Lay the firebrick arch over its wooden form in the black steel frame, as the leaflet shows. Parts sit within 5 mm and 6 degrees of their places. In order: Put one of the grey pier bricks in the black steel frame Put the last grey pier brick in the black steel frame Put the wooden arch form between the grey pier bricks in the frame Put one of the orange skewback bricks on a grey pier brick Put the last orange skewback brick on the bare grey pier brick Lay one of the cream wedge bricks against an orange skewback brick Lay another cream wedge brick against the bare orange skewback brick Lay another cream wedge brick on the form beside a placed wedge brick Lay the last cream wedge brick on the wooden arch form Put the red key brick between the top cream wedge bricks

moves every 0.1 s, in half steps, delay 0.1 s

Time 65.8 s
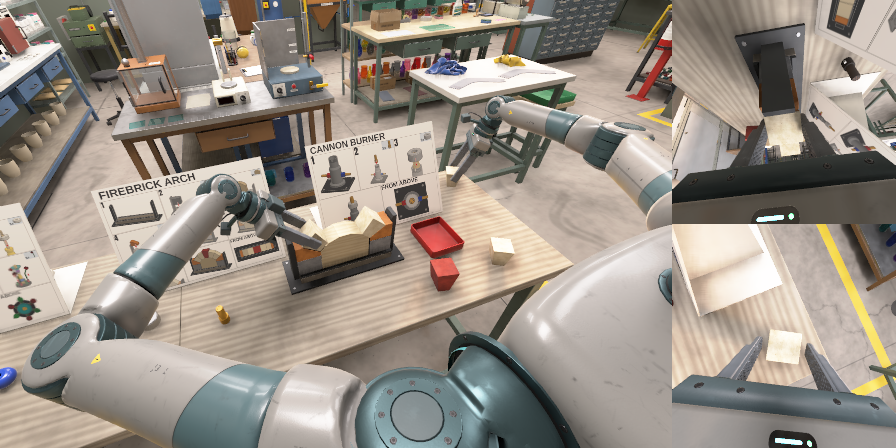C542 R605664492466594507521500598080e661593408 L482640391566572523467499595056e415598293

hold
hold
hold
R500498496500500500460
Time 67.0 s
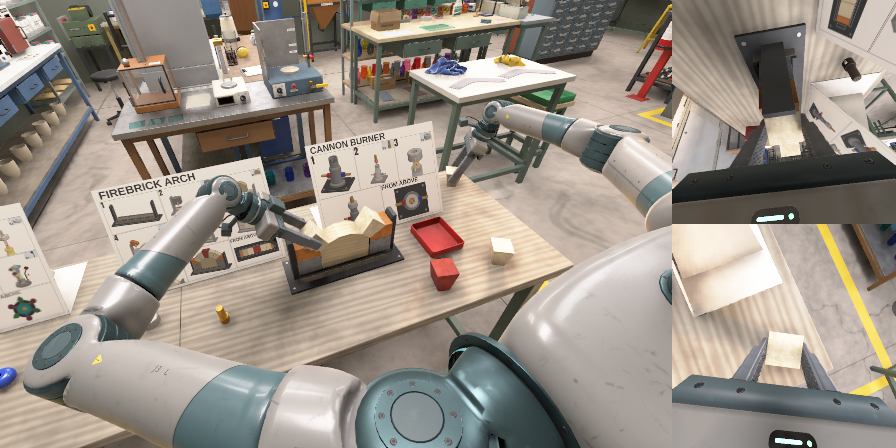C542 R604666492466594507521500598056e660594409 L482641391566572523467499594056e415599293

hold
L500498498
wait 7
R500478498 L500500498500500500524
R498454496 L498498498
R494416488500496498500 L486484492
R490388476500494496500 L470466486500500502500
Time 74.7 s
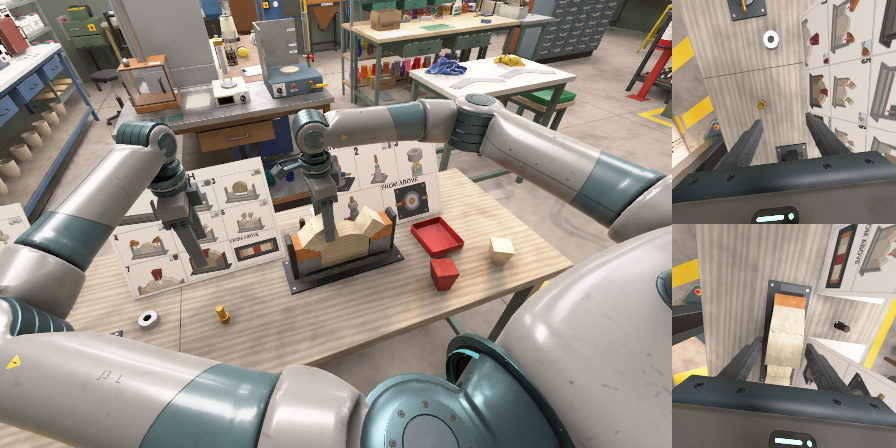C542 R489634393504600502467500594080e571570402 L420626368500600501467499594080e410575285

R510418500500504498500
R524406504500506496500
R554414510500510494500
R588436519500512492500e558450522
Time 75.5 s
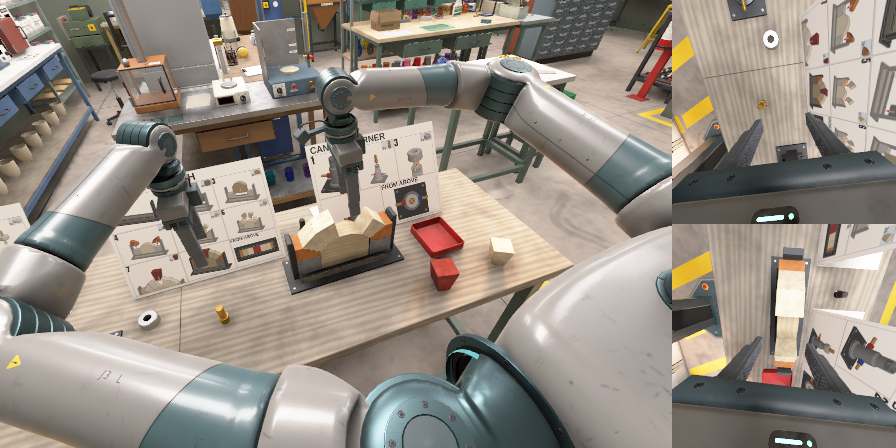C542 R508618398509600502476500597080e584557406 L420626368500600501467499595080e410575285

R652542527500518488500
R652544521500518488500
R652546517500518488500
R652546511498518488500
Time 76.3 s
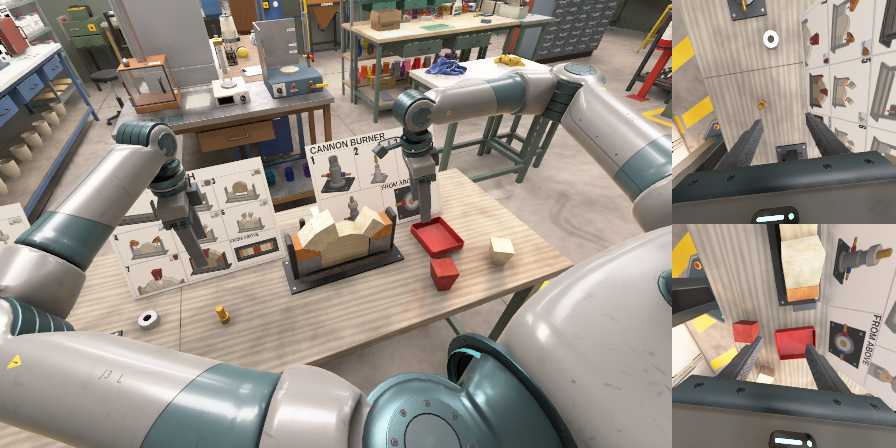C542 R555632404521598499496502600080e624563415 L420626368500600501467499595080e410575284

R652544483500518488500
R652544477500518488500
R652546475500518488500
R650550473500518488500
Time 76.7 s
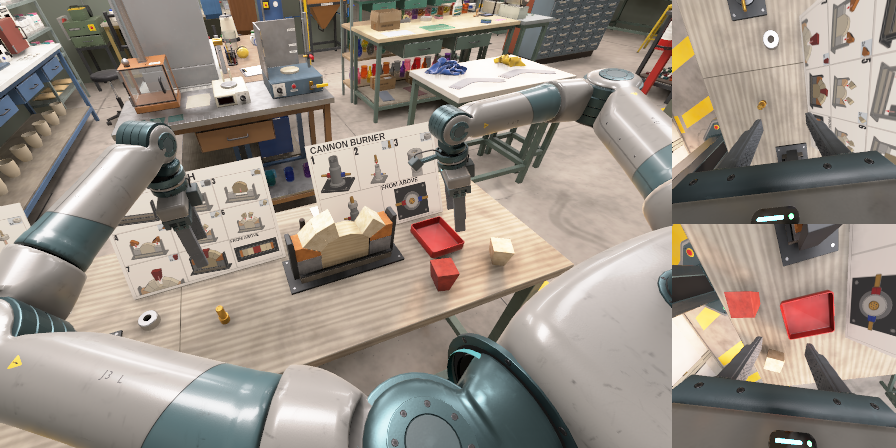C542 R582640401527596497507501600080e648567413 L420626368500600501467499594080e410575284

R644554473500518488500
R632554475500518488500e600530467
R604554481500514490500 L502498498e500496508
R572548487500510492500e550524480
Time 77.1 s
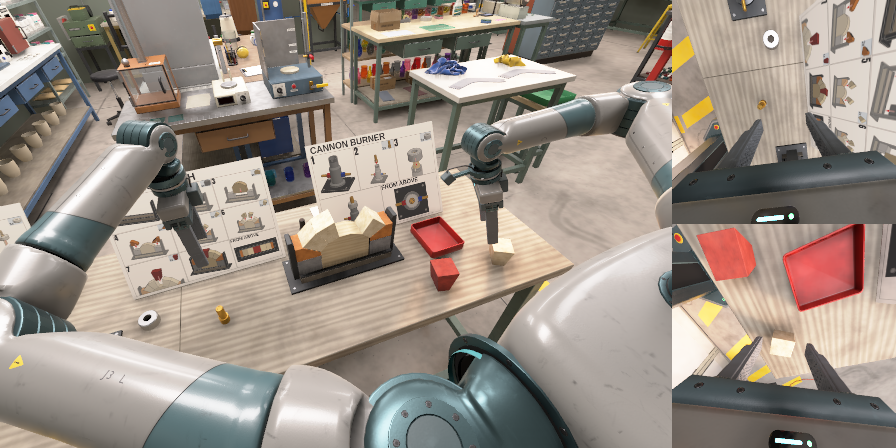C542 R602648398532595495516500599080e662571409 L420626368500600501467499594080e410575285

R540530492500506496500 Le500492506
Re508514496
hold
hold
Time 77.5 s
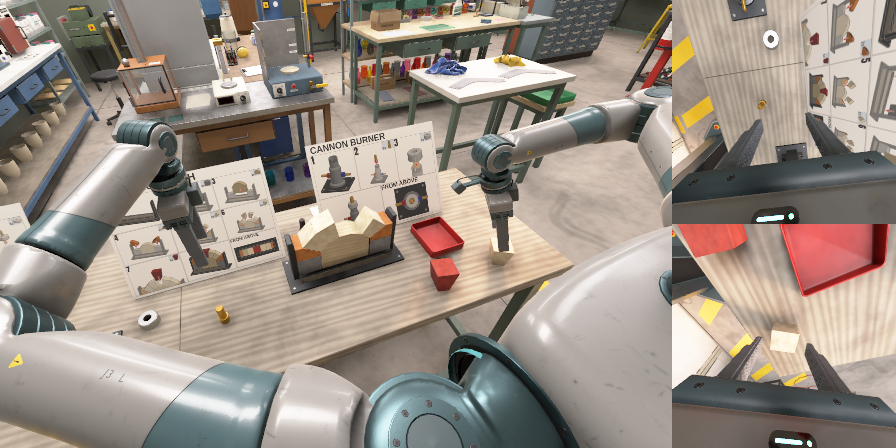C542 R608653396534594493519500598080e669573407 L420626368500600501467499595080e410575285

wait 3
R500500498
R498500498
hold
hold
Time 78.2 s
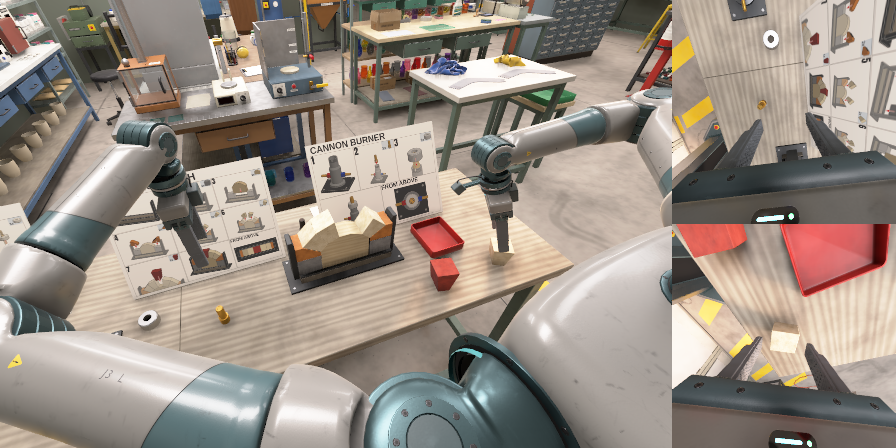C542 R608653396534594493519500598080e669574407 L420626368500600501467499595080e410575285

hold
R508516498
R514534496500502500500
R520552496
R522558496
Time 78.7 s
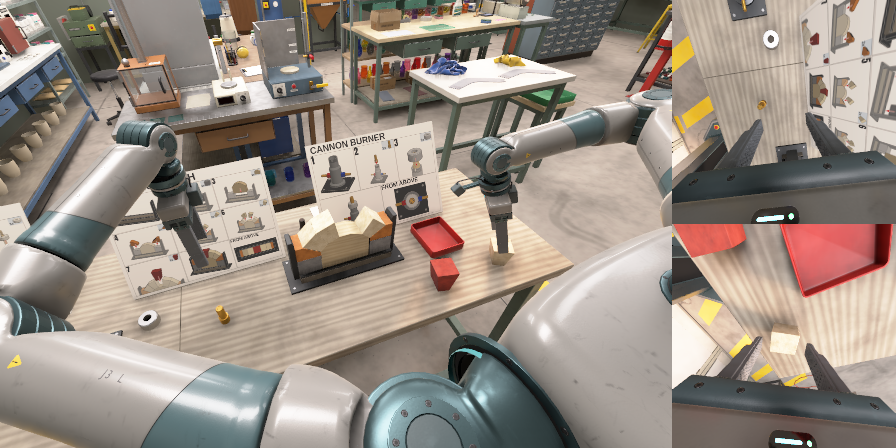C542 R609655396534594493519500598080e669575407 L420626368500600501467499595080e410575284

R522558494
R520550494
R514534496
R508518498
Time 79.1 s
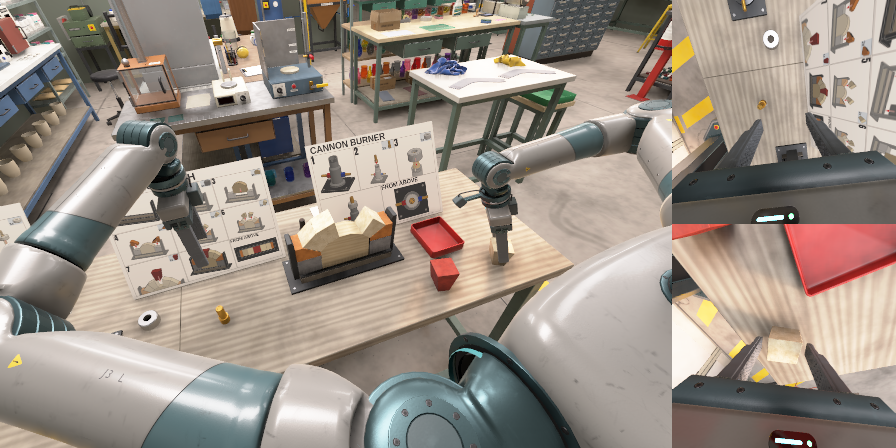C542 R612665396534594493520500598080e672581405 L420626368500600501467499594080e410575284

hold
hold
hold
R502498498500500500460
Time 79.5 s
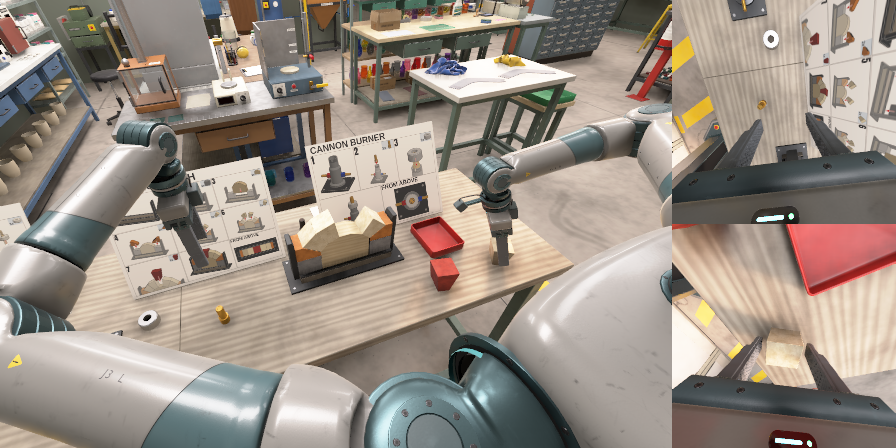C542 R613667396534594493520500598080e672582405 L420626368500600501467499594080e410575284

R502500498500500500460
R502500498500500500460
R502500498500500500490 L502498498
R502500498500500500490
R502500498500500500490
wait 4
R500482498
R494462498
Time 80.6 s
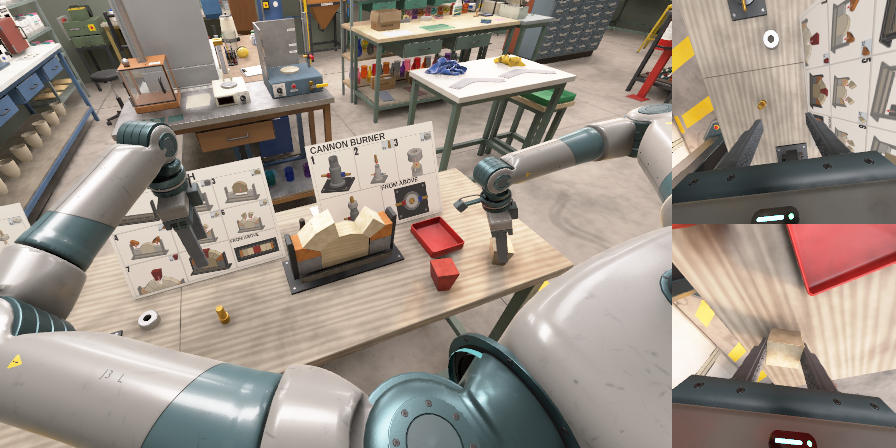C542 R613667396534594493520500598056e672582405 L420626368500600501467499595080e410575284

R468440502500496504500
R438426502500492506500
R408418503500488508500e428456531
R390416505500484510500e414450535
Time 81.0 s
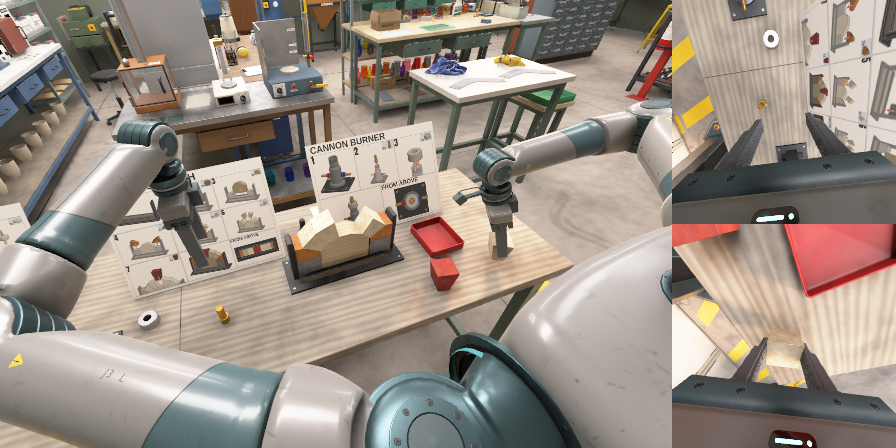C542 R607658396532595494518500598056e667577408 L420626368500600501467499594080e410575284

R380418505500482512500
R374422503500482514500
R374426503500482514500
R372426503498482516500
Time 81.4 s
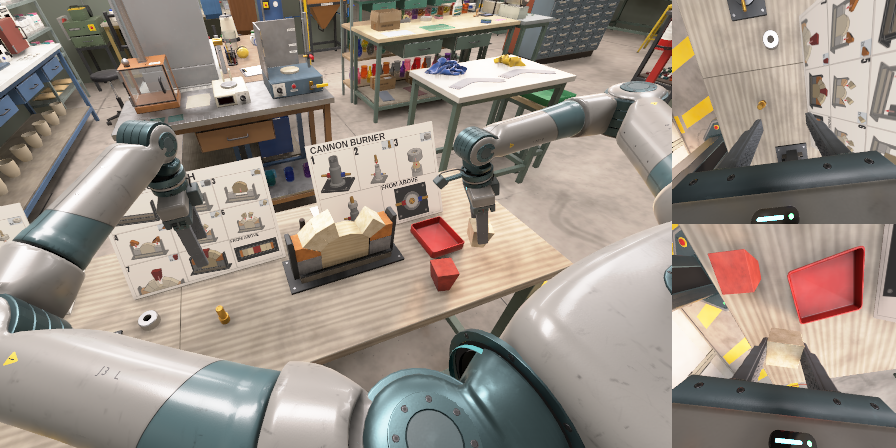C542 R588646397527596496508501600056e652570413 L420626368500600501467500595080e410574284

R372424505498482516500
R370424505500480516500e400456509
R370424503500480514500
R368426503500480514500
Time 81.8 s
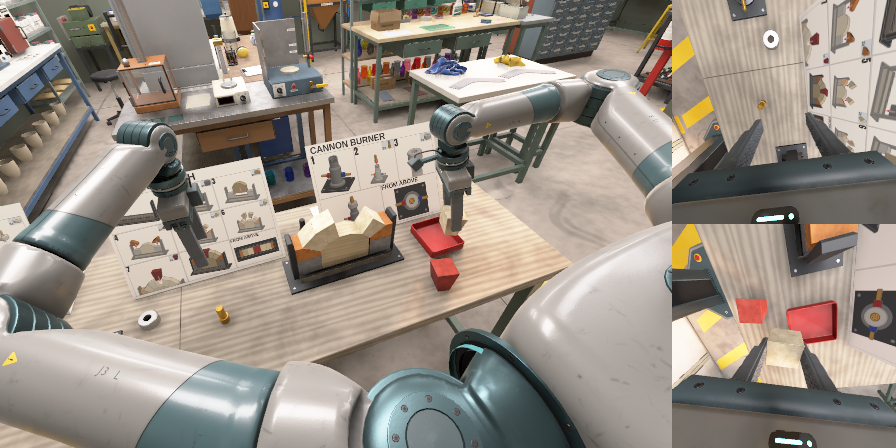C542 R570636398520598497499503600056e640565415 L420626368500600501467499595080e410574284

R368426503500482514500
R366430503500482514500
R366436503500482516500
R364444503500482516500
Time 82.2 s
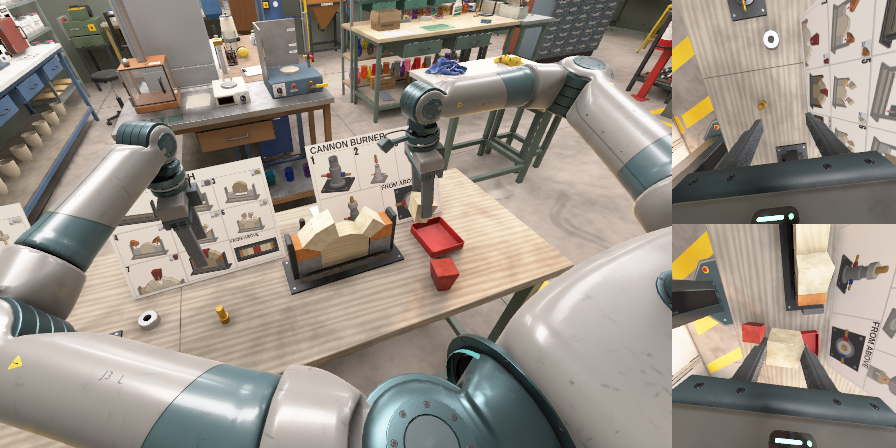C542 R549624399513599499489503599056e623559415 L420626368500600501467499594080e410575284

R366456505500482516500
R368466505500482514500
R382486505500484512500
R400508503500486512500
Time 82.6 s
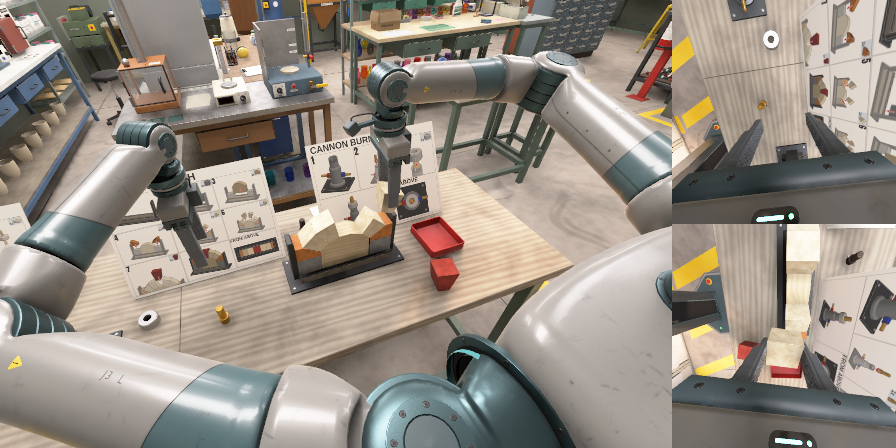C542 R527617400506600499478502598056e607556413 L420626368500600501467499595080e410575284

R426538501500488512500
R448562502500488510500e466540498
R472572502500490510500
R488566500502490508500
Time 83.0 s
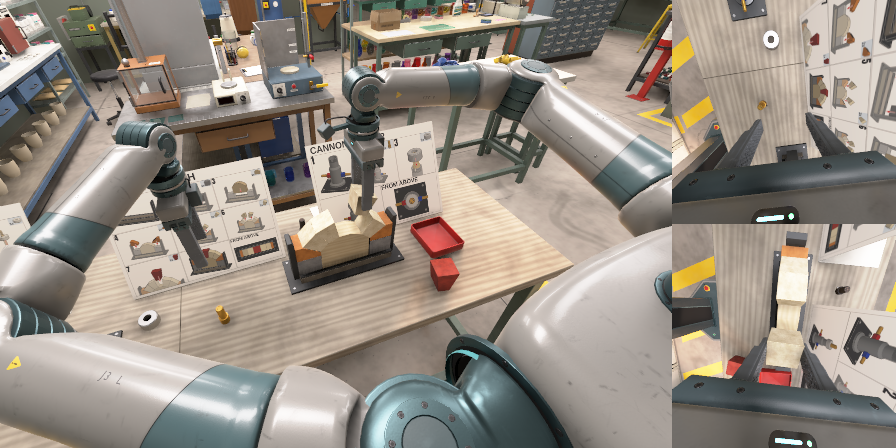C542 R512622400500600499470501595056e596561411 L420626368500600501467499595080e410575285

R498544500
R502522498
hold
hold
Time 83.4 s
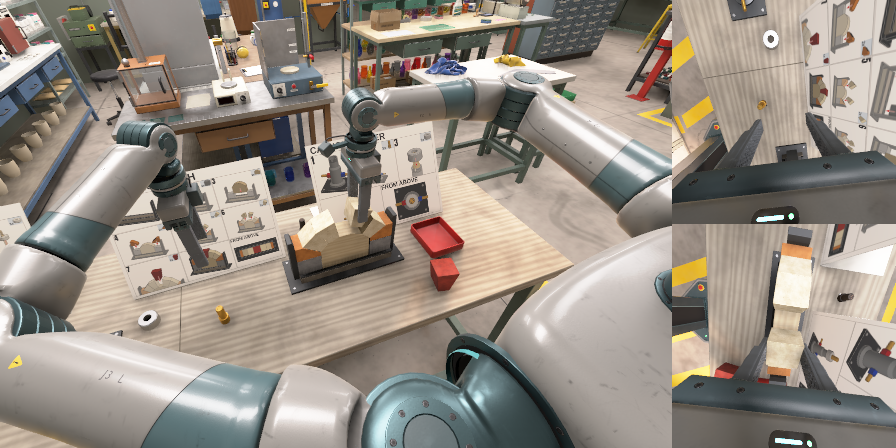C542 R510630400497600499467500594056e597565412 L420626368500600501467500595080e410575284

hold
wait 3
R506496500
hold
hold
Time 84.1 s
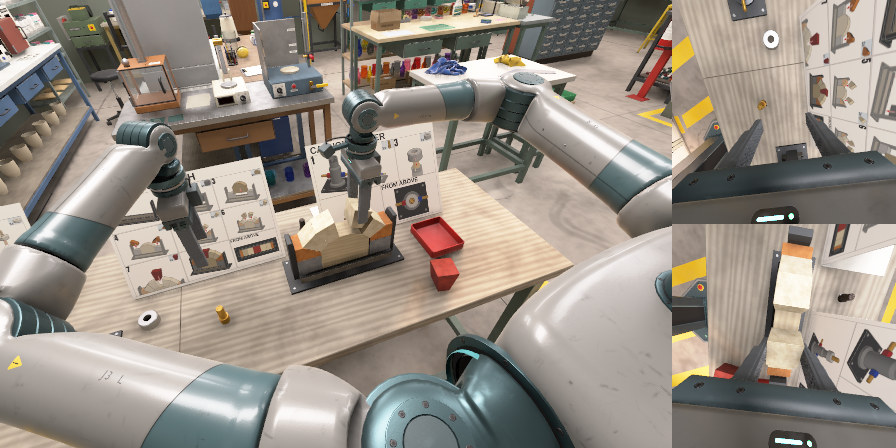C542 R510630400497600499467500594056e597565412 L420626368500600501467499594080e410575284

hold
hold
R504506498
R504516498498500502500
R506524498
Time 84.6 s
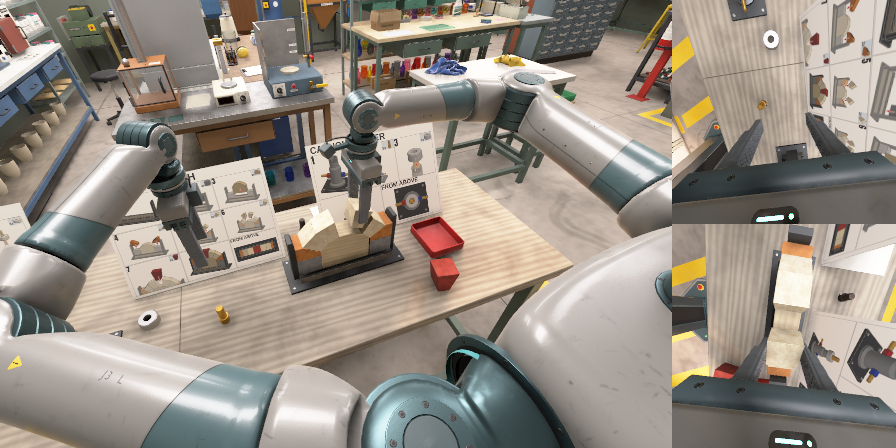C542 R511630400497600499467500594056e597565412 L420626368500600501467499595080e410575284

R506524500
R504520500
R502516498
hold
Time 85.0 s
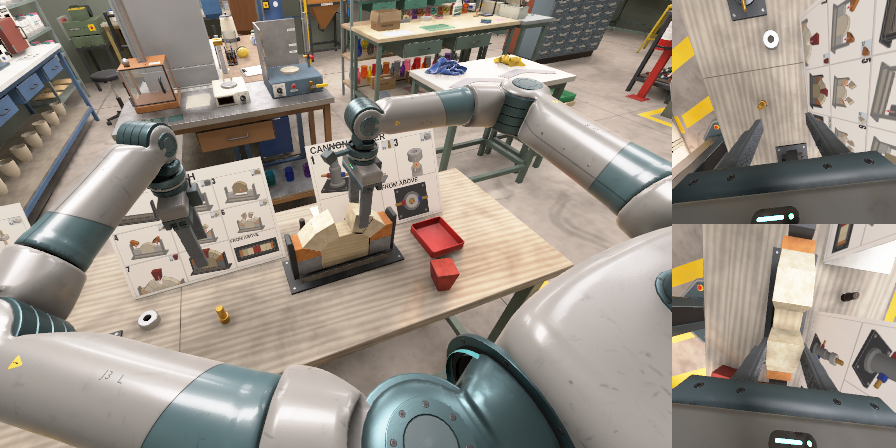C542 R511635401496600498467500594056e598568412 L420626368500600501467499595080e410575284

hold
hold
hold
R504500500500500500524
hold
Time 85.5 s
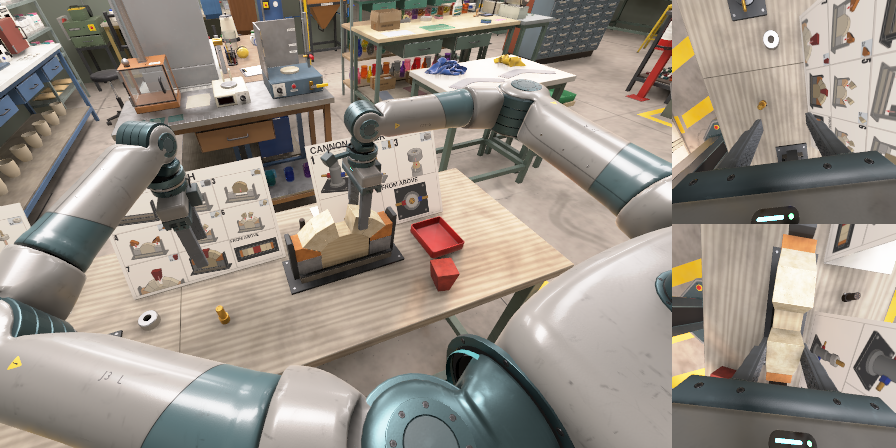C542 R511636400496600499467500594056e598569412 L420626368500600501467499594080e410575284

R504498500
hold
R504486498
R504464498
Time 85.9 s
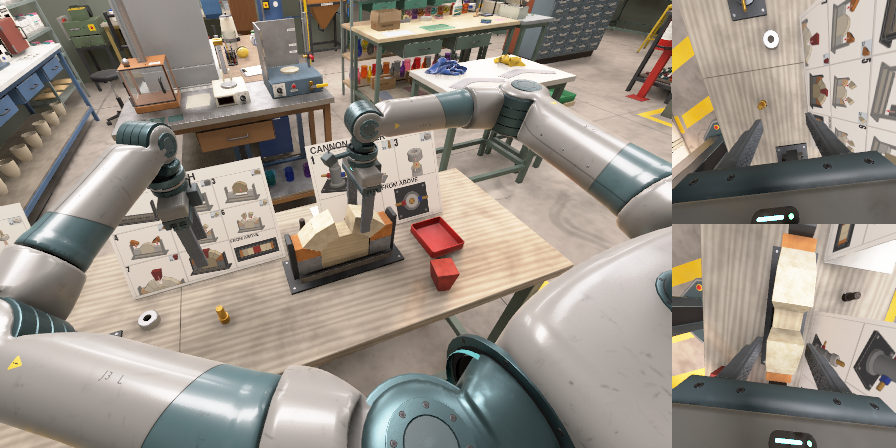C542 R511636401497600499467500594080e598569412 L420626368500600501467499595080e410575284

R506438498
R508416498
R522418492
R544434482
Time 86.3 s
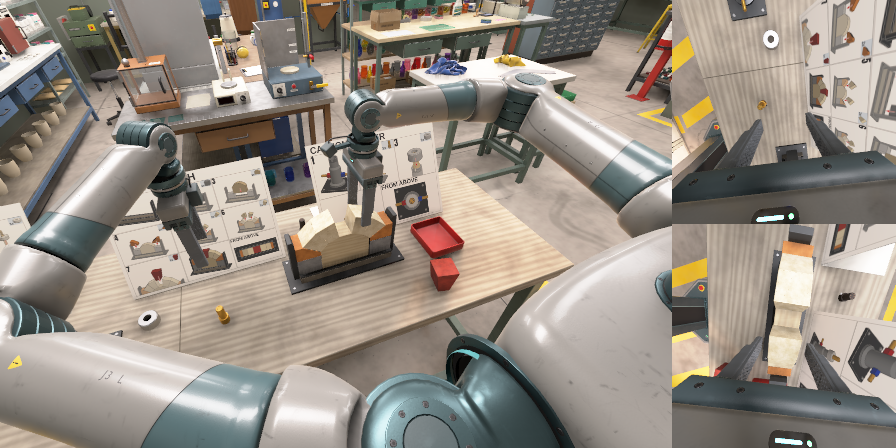C542 R511626401496600499467500594080e599562412 L420626368500600501467499595080e410575284

R572466469500504500500
R602496455500508498500
R622522445500512498500
R632540439500514496500
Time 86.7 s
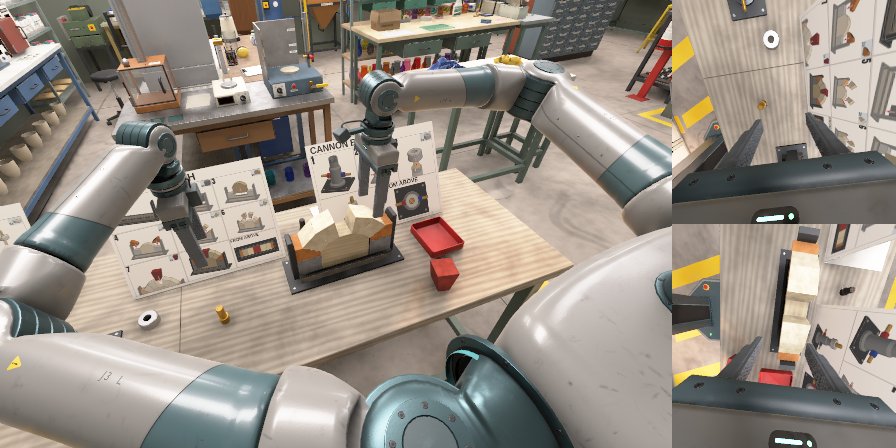C542 R520621397496600499469500595080e606560413 L420626368500600501467499595080e410575285

R632552437500514496500
R632562437498514496500
R628568437498514496500e598534507
R628574439498516496500
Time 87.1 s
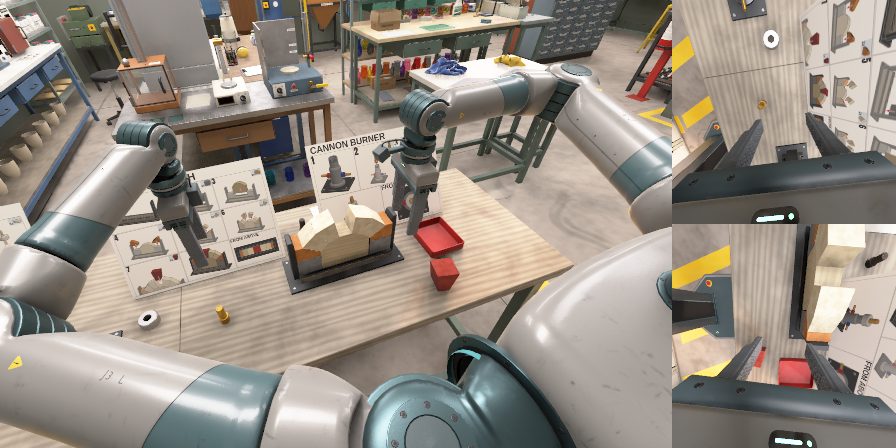C542 R543629386498600500477499597080e626565415 L420626368500600501467499595080e410575284

R618578443498516496500
R602582451500514498500
R580580463500510498500
R554576474500508498500
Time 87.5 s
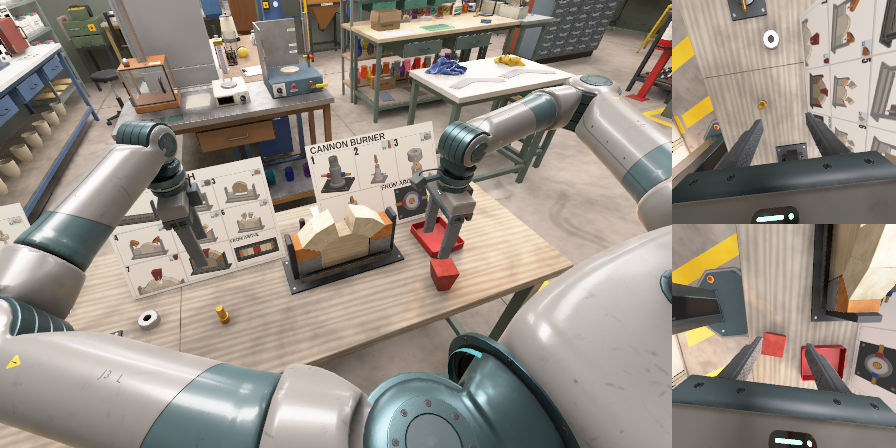C542 R561642378499600500485499599080e638572415 L420626368500600501467499595080e410574284

R532560484
hold
R506516496
hold
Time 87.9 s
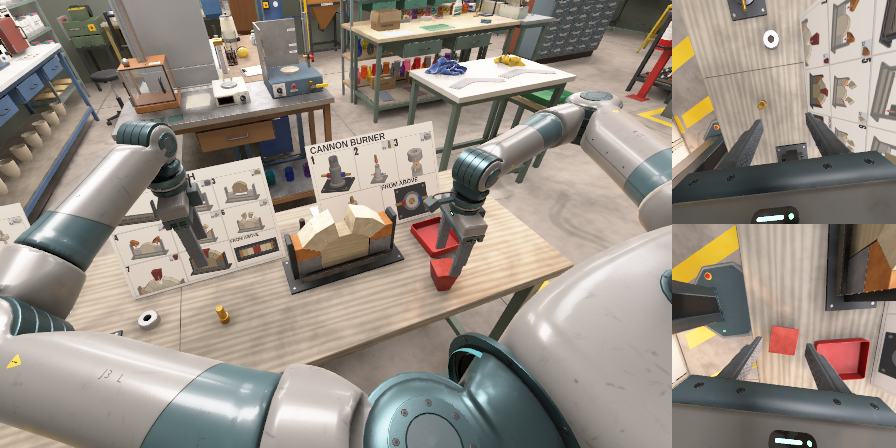C542 R566651376500600500488500599080e641578415 L420626368500600501467499594080e410574284

hold
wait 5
R500498498
hold
hold
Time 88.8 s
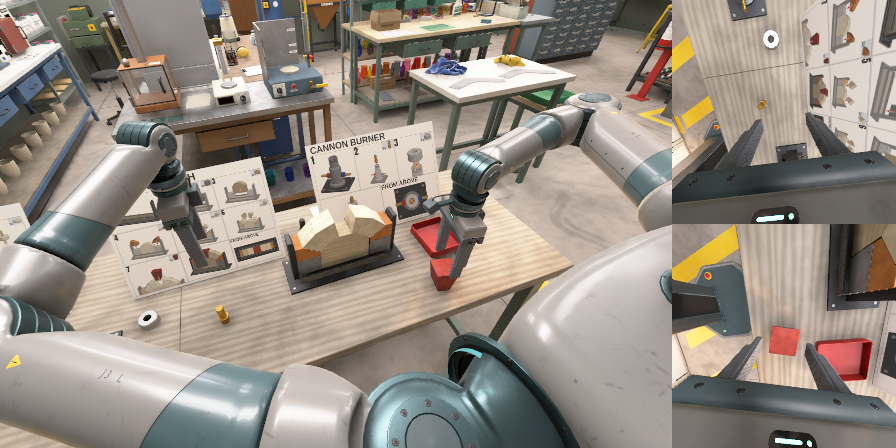C542 R566651376500600500488500599080e641578415 L420626368500600501467499595080e410574284

hold
hold
R502514500
R502532500
R502550500e500528500
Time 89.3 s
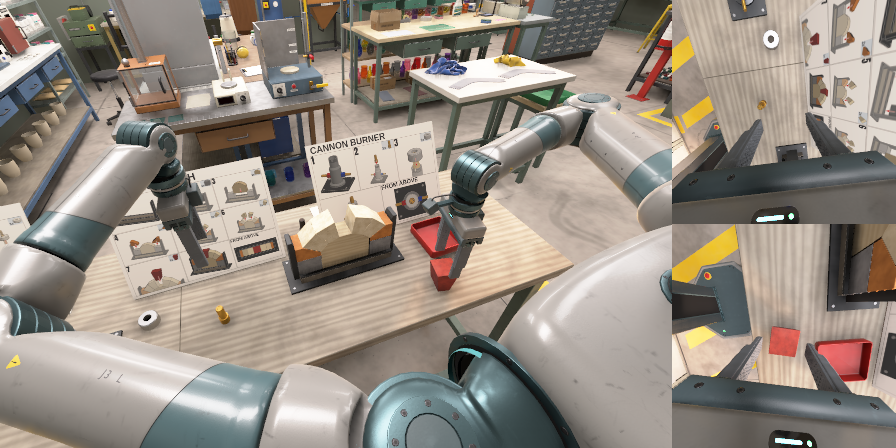C542 R566652376500600500488500599080e640578415 L420626368500600501467499595080e410574284

R502558498e496538498
R502554498e498536498
R502546498e500532498
R502532498
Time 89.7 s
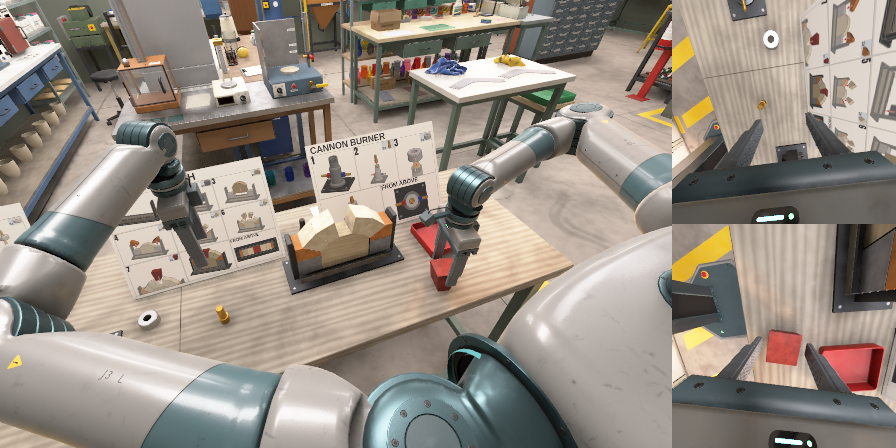C542 R565661376500600500488500599080e640584415 L420626368500600501467499595080e410575284

hold
R502506500
hold
hold
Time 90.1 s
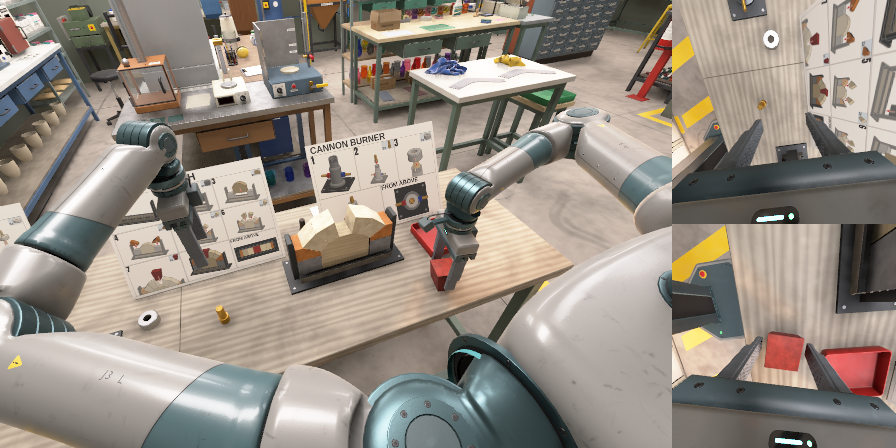C542 R565664376500600500488500599080e640586415 L420626368500600501467499595080e410575284

R504500498500500500460
R502500498500500500460
R502500498500500500460
R502500498500500500490
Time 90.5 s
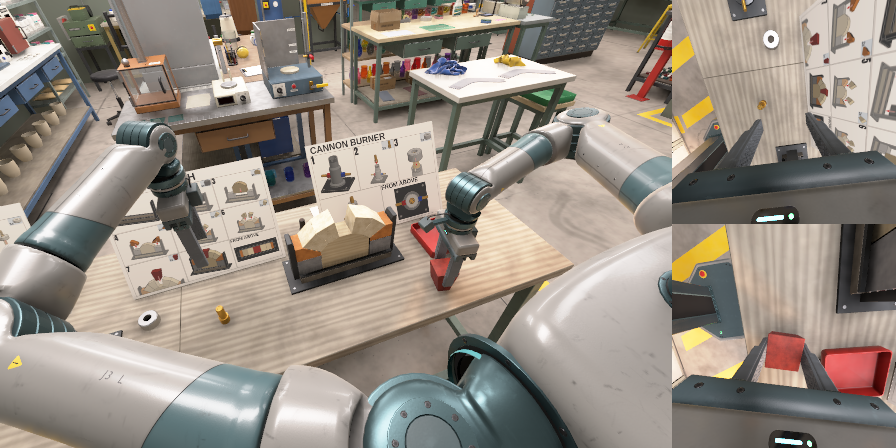C542 R565664376500600500488500599056e640586415 L420626368500600501467499595080e410575284

R502500498500500500490
R502500498500500500490
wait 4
R502478498
R498454500
R488420504500498500500
R474396508500496500500
R454382514500494500500
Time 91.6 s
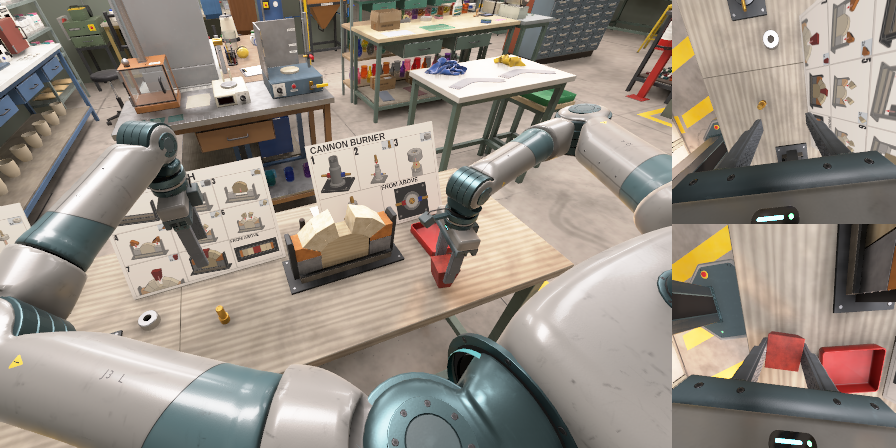C542 R565659376500600500487500599056e640583415 L420626368500600501467500595080e410575284

R436380522500492500500e446416504
R420382525500490500500
R410386529500490502500
R402390529500490502500
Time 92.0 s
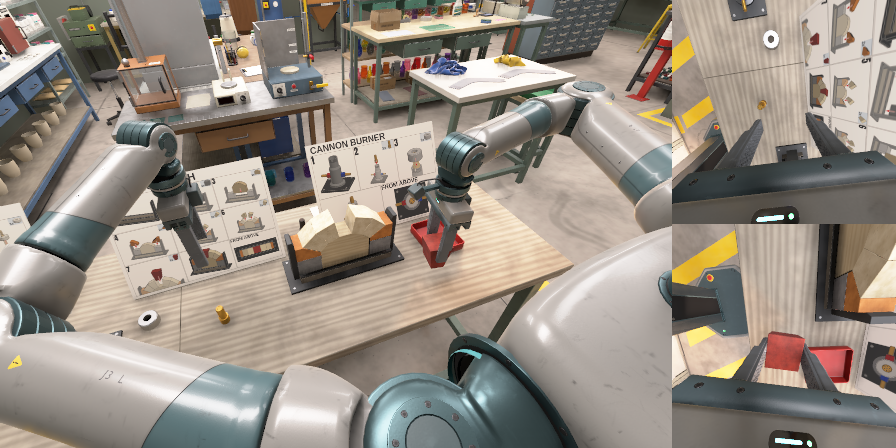C542 R556641379500600500483500599056e632570416 L420626368500600501467499594080e410575284

R398392531500492502500
R394398531502492502500
R392402533502492502500
R388408533502490502500
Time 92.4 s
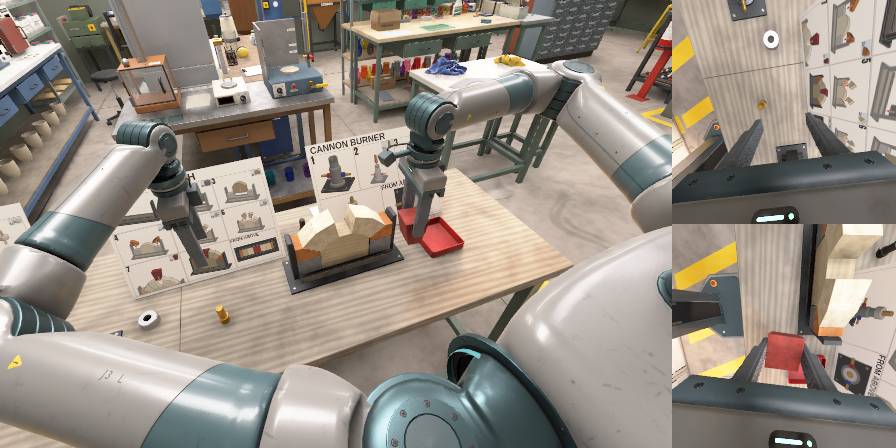C542 R540624384500600499479501598056e619560415 L420626368500600501467500595080e410575284

R388412533502490500500
R386422535500490500500
R386430535502492502500
R394452533502492502500
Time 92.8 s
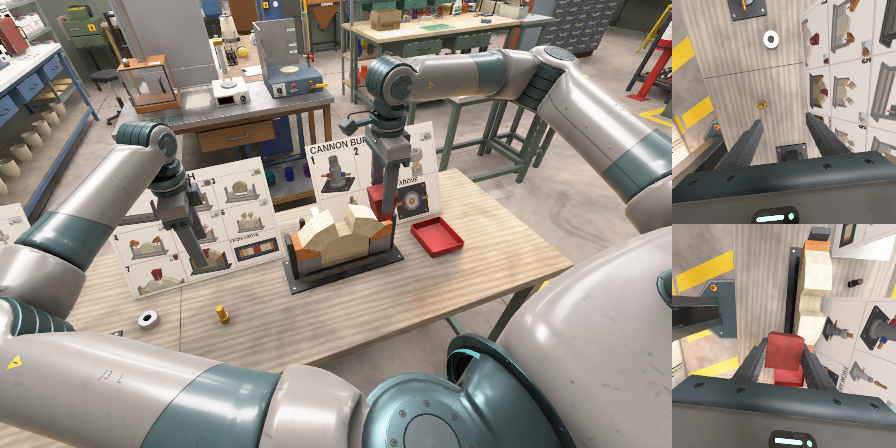C542 R521611390501600499473501596056e603553411 L420626368500600501467499595080e410575284

R406476531502494502500
R424512525502494502500
R442542520502494502500
R466560514
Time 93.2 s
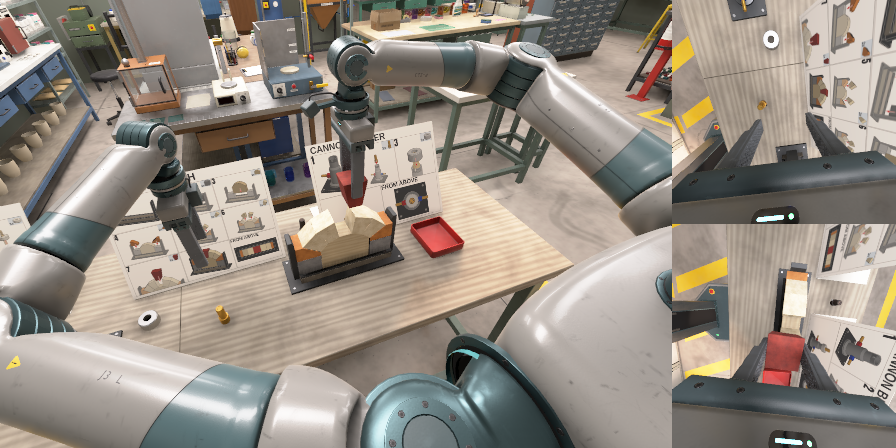C542 R505606395501600499470501595056e588551406 L420626368500600501467499595080e410575284

R484562506500496502500
R496544502
hold
hold
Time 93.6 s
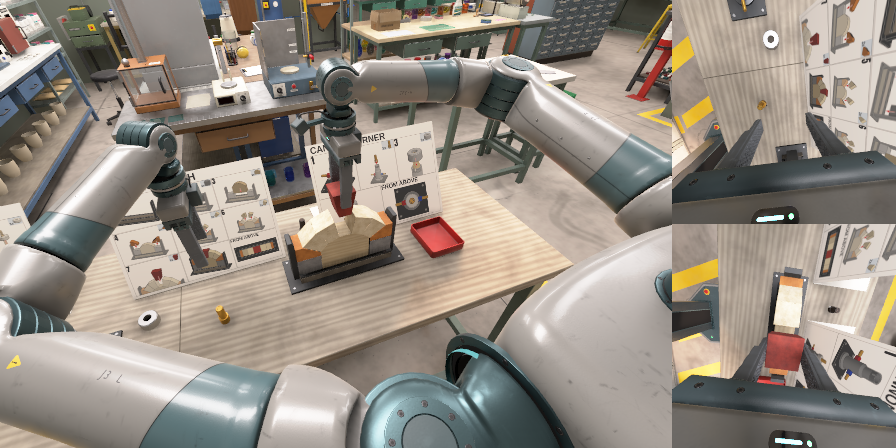C542 R500615397500600500467500595056e585556406 L420626368500600501467500595080e410575285

hold
hold
hold
R504512500502498500500
R504528500
